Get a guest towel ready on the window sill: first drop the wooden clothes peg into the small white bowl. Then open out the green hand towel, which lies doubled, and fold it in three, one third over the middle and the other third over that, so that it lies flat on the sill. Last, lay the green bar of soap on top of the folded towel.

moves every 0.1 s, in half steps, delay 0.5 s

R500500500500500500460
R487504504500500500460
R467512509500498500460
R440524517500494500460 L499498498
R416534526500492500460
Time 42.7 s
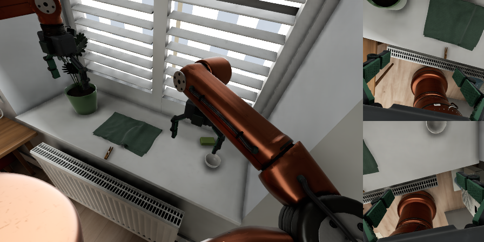C541 R526610348500600500592500462138e558559266 L404594400500600500592500462138e328551363

R399540531500492500460e472486564
R388544536500490500460
R384546537501490502460
R382548538501490502460
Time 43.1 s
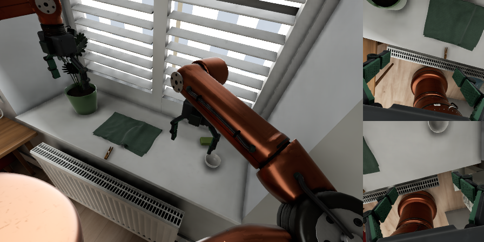C541 R523612349500600500593500462119e557559267 L404594400500600500592500462138e328551363

R382550538501490502460e453494584 L500500500
R381548536502490501466
R381548536502490501500
R381548536502490501500
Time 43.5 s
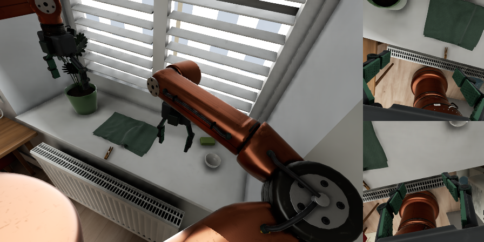C541 R507618354501600499594499467083e553557277 L404594400500600500592500462138e328551363

R382548538501490502500e431504586
R382548538501490502500
R384548537501490502500
R384550537502490501500
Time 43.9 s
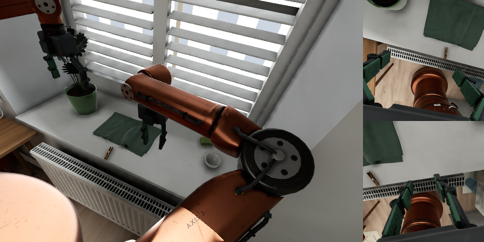C541 R487626361501600499596499472047e546556291 L404594400500600500592500462138e328551363

R388556536502490501500
R389564535502490501500e416526572
R397572531501490502500
R404576529502490501500
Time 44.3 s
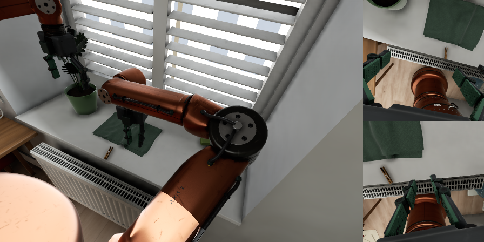C541 R468635367501600499598499478035e535557306 L403594400500600500592500462138e328551363

R420572525502492501500
R440562521502494501500
R460540513
R481522505
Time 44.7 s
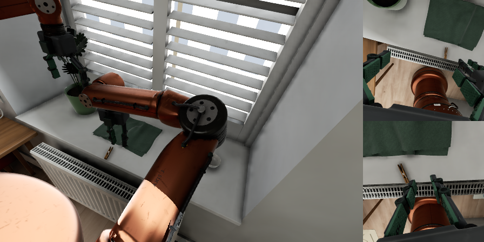C541 R449644373501600499599499483035e521561319 L404594400500600500592500462138e328551363

hold
hold
hold
R500502500
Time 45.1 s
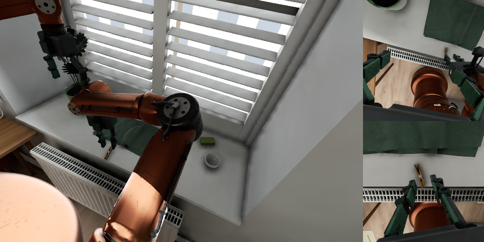C541 R436656377501600499599499488035e509567329 L403594400500600500592500462138e328551363

R501520502500498500500
R501540502
R501554502e495526512
R501556502500498500500e495528512
R500538500e496516507
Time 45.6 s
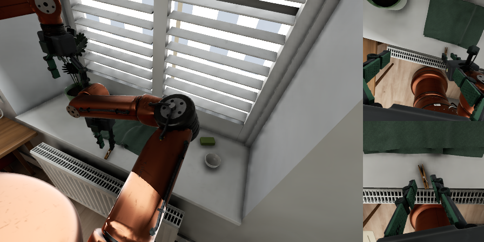C541 R434658378500600500599500488035e507569330 L404594400500600500592500462138e328551363

R500520500
hold
hold
hold
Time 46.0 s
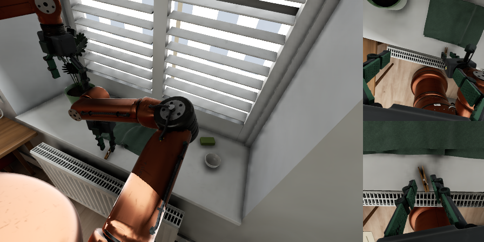C541 R435663378500600500599500489035e507572331 L403594400500600500592500462138e328551363

hold
R500504500
R499508498
R500498500
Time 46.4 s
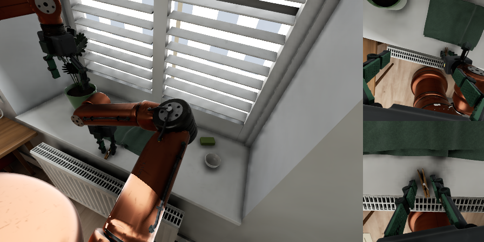C541 R435668378500600500599500490035e507574332 L404594400500600500592500462138e328551363

hold
hold
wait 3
R499500498500500500474
hold
